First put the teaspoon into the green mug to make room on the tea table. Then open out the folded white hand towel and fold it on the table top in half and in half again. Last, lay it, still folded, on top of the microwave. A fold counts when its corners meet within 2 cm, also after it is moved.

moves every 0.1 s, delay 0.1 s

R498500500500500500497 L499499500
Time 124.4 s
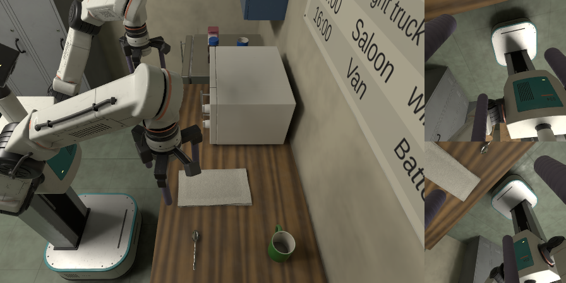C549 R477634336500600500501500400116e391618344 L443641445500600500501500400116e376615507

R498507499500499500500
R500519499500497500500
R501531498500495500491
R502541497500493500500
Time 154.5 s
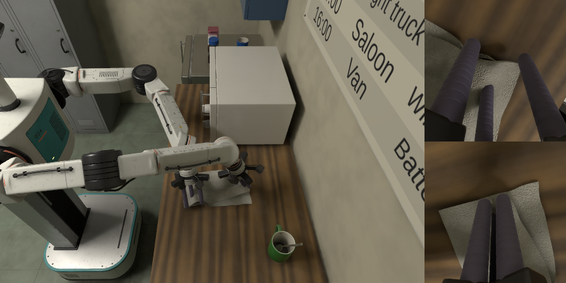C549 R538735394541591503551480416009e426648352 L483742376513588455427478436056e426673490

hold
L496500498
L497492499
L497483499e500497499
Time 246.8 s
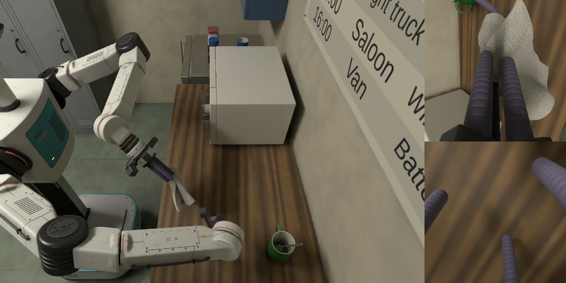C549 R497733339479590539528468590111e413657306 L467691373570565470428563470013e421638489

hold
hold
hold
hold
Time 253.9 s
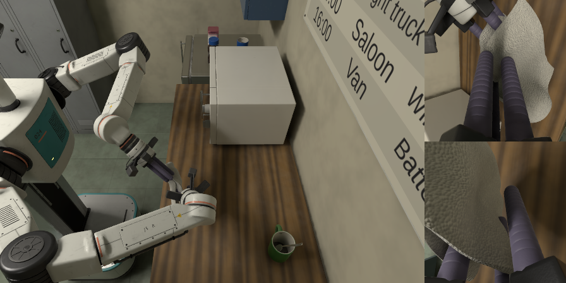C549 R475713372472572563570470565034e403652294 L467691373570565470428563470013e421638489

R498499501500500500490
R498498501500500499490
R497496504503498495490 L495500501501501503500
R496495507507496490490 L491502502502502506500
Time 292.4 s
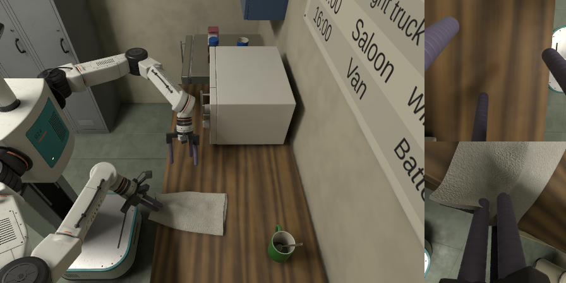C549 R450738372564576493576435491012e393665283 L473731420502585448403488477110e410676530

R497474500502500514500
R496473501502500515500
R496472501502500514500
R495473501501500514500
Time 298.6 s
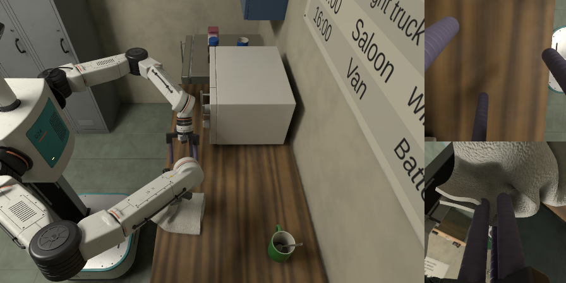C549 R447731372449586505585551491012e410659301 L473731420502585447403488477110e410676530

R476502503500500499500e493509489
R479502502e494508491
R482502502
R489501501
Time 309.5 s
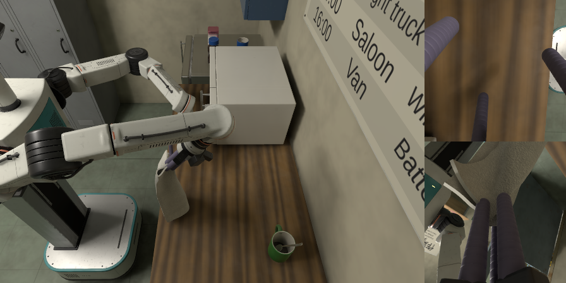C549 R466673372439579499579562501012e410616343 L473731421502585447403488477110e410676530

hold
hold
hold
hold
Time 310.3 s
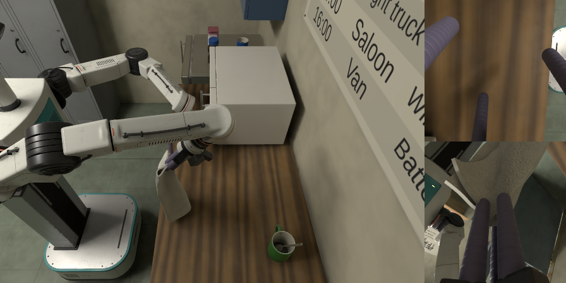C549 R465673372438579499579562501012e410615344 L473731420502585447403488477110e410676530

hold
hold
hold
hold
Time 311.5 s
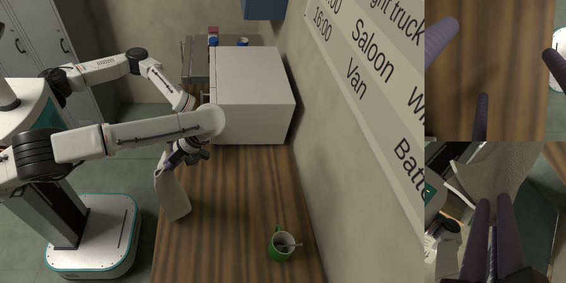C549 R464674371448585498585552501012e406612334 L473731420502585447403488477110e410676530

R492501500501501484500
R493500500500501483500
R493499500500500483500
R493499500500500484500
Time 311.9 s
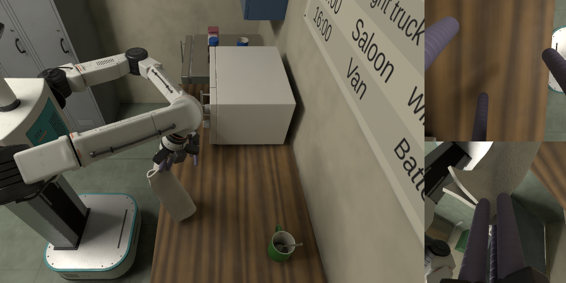C549 R461674371471596499596529501012e396609319 L473731420502585447403488477110e410676530

R493499500500500484500
R493499500501500484500
R493499500501500484500
R493498499500500483500
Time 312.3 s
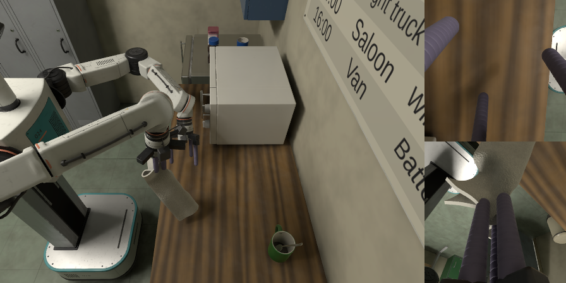C549 R458674371495600500600505501012e386609307 L473731420502585447403488477110e410676530

R493498500500500483500
R492498500500500484500
R493498500500500484500
R493497500500500484500
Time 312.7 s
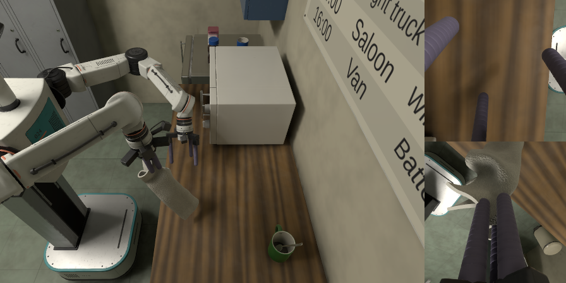C549 R455674371521598500598479501012e377610297 L473731420502585447403488477110e410676530

R493497500500500484500
R493497500500500483500
R492496500500500483500e488512482
R492496500500500484500e493517481
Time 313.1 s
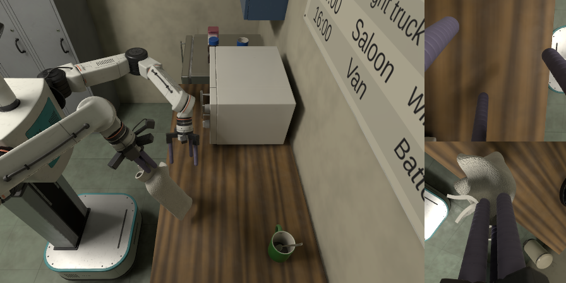C549 R452673371545589500589455501012e369614289 L473731420502585447403488477110e410676530

R493497500500500484500e494517484
R493497501500500485500e494514487
R494496501500500488500e497512490
hold
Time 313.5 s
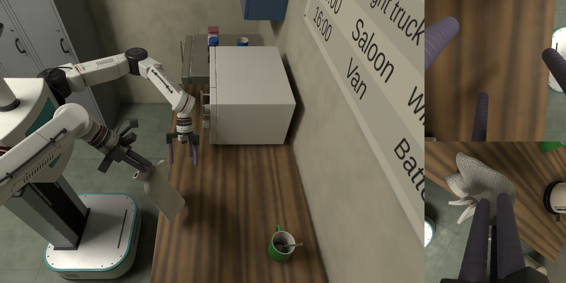C549 R450672371563577501577437501012e366620283 L473731420502585448403488477110e410676530

R498499500
hold
hold
R499499500500500499500
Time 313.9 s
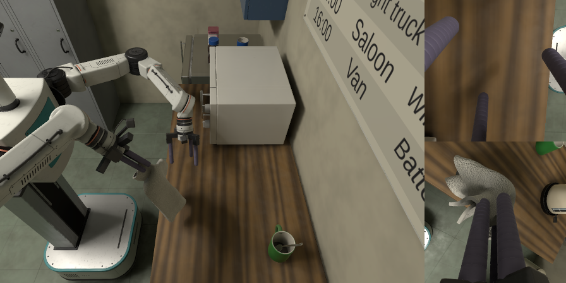C549 R450672371564577501577436501012e366621283 L473731420502585448403488477110e410676530

hold
hold
hold
hold
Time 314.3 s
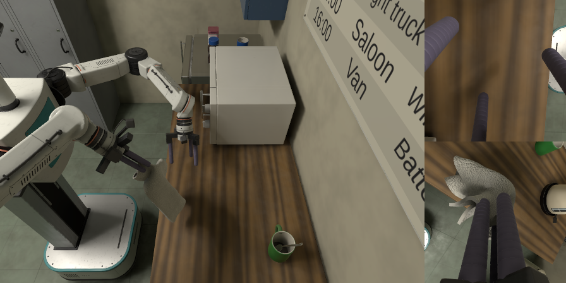C549 R450672371564576501576436501012e366621282 L473731420502585448403488477110e410676530

hold
hold
hold
R485500501500500507500
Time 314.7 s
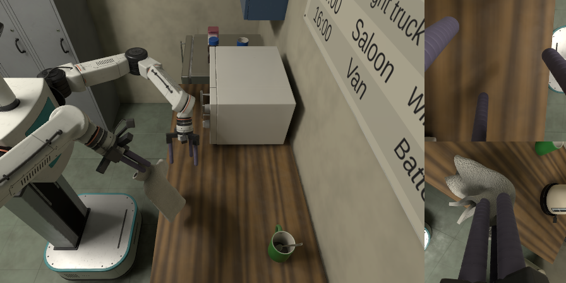C549 R450672371564577501577436501012e366621282 L473731420502585448403488477110e410676530

R471502501500500514500e502501500
R464504500499500516500e505505499
R463506500499500518500
R463509500500500518500
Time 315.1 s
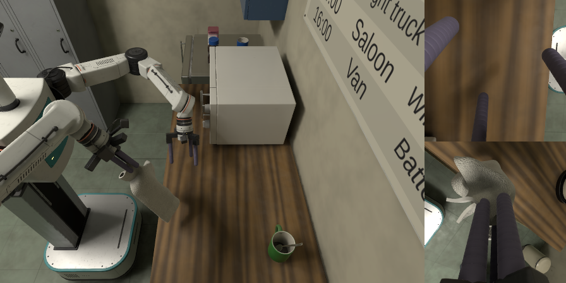C549 R436674371545589500589455501012e366622282 L473731420502585448403488477110e410676530

R463512501500500517500
R464515500500500517500
R467516500500500516500
R474521500500500513500
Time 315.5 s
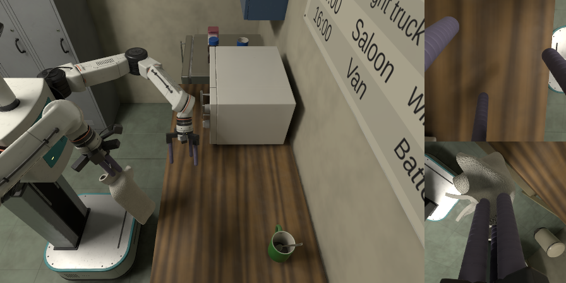C549 R421680371522598500598478501012e366623281 L473731420502585448403488477110e410676530

R481525500500500510500
R490527501500500507500
R498526501500500504500
R509519500500500503500
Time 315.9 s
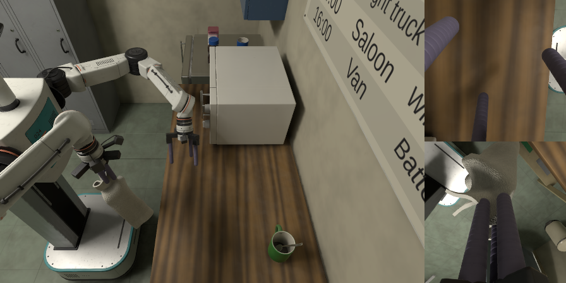C549 R416692371510599500599490501012e370626281 L473731420502585448403488477110e410676530

R520511500500500502500
R526503501
R529497501500500500500
R530493500500500501500
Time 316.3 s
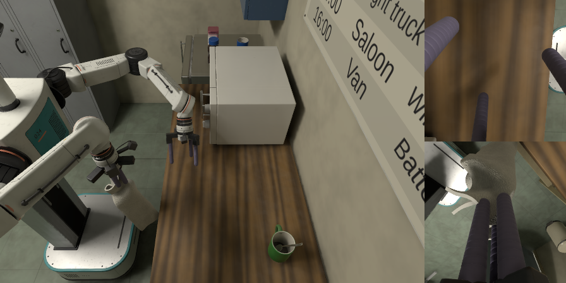C549 R427695371508600500600492501012e376625285 L473731420502585448403488477110e410676530

R531490500e512489515
R533488500500500501500
R534486501
R534487501500500501500
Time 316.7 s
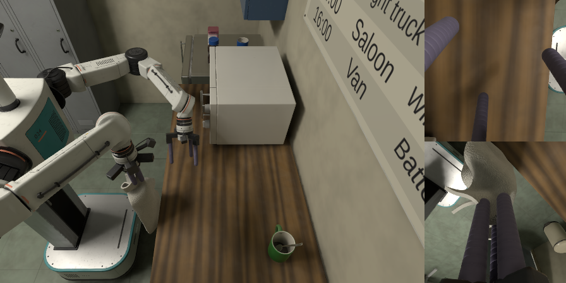C549 R443690371505600500600495501012e381620292 L473731420502585448403488477110e410676530

R534489500
R535491500500500501500
R535493500
R536495500500501501500
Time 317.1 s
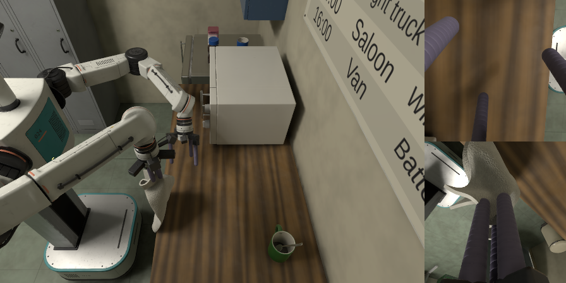C549 R459686371502600500600498501012e389618300 L473731420502585448403488477110e410676530

R536497500500501501500
R535498501500500501500
R533500501500500501500
R532502500500500502500
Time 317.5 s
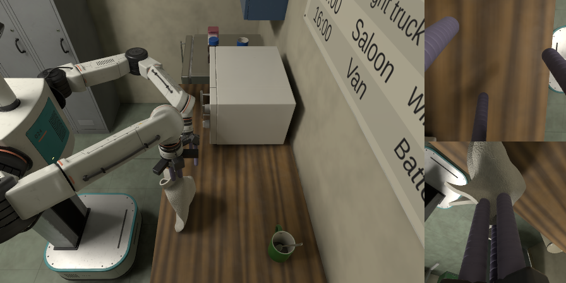C549 R475686372499600500600501501012e398619310 L473731420502585448403488477110e410676530

R531504500500500502500
R527509500500500502500
R523515500500500502500
R515520500
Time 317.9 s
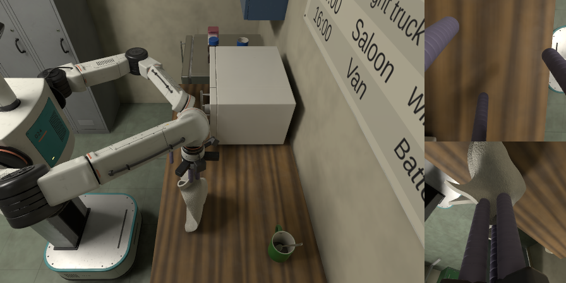C549 R488691372495600500600505501012e407622319 L473731420502585448403488477110e410676530

R508523500500500501500
R503525499
R502525500500500501500
R501523500
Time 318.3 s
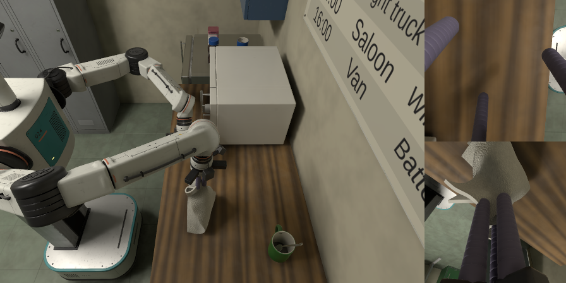C549 R491702372493600500600507501012e411628321 L473731420502585448403488477110e410676530

R501519500500500501500
R500510500
hold
R498499500
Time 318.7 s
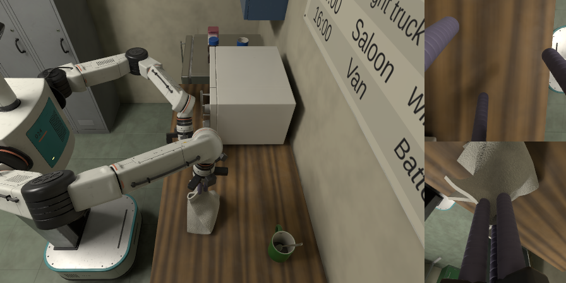C549 R492708372492600500600508501012e413631321 L473731420502585448403488477110e410676530

hold
hold
hold
R500498500
hold
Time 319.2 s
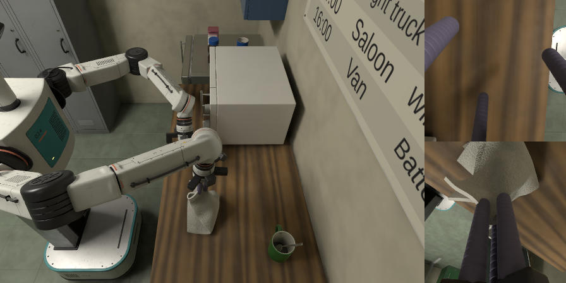C549 R492708372492600500600508501012e413631321 L473731420502585448403488477110e410676530

R499498500
hold
hold
R497486500500500499500
R495472500500500498500
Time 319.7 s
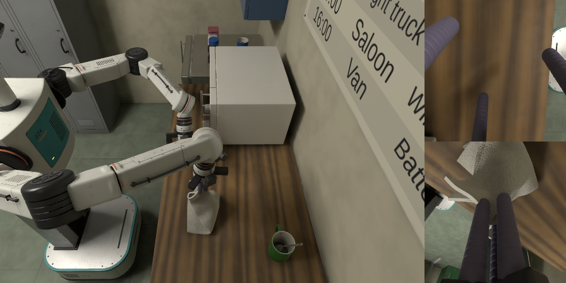C549 R492705372492600500600508501012e412630321 L473731420502585448403488477110e410676530

R492463500500500498500
R489461500500500498500
R485461501500500498500
R480464500500500498500
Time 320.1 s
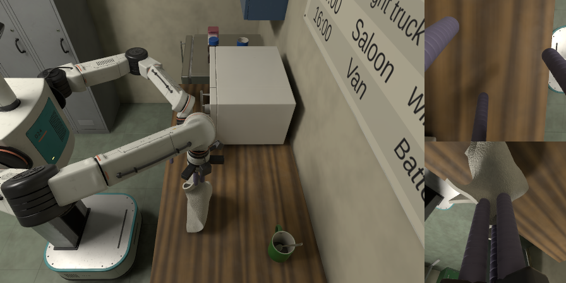C549 R487689372496600500600504501012e406622319 L473731420502585447403488477110e410676530

R473467499500500498500
R468471500
R465475500500500499500
R462479500
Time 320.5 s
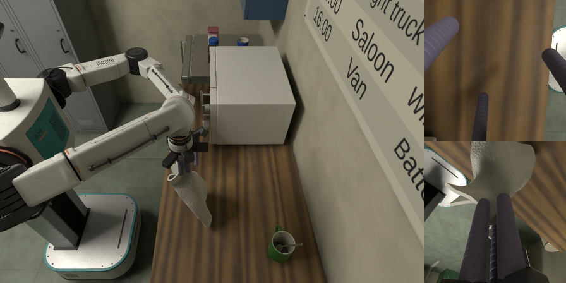C549 R474676372500600500600500501012e396615311 L473731420502585447403488477110e410676530

R459484500500500499500
R458490500
R457495499500500500500
R456498500500500500500
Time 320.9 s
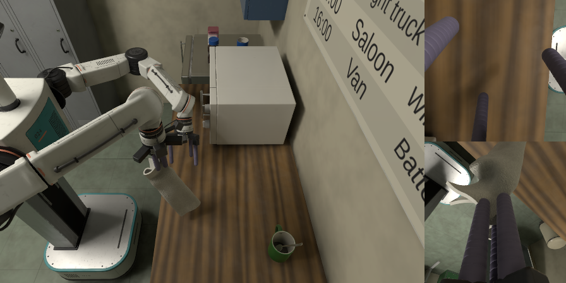C549 R456671371502600500600498501012e385613302 L473731420502585447403488477110e410676530

R456499500
R456500500500500500500
R457501500500500499500
R457502500
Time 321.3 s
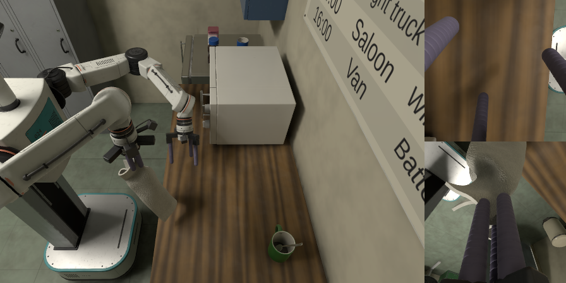C549 R437672371504600500600496501012e375614293 L473731420502585447403488477110e410676530

R461507501
R465513501500500500500
R471518500
R476521500500500500500
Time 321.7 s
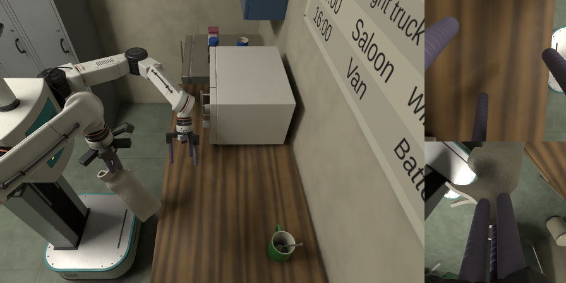C549 R422677371505600500600495501012e369618286 L473731420502585447403488477110e410676530

R481525500
R486528501500500499500
R492530501
R497530500
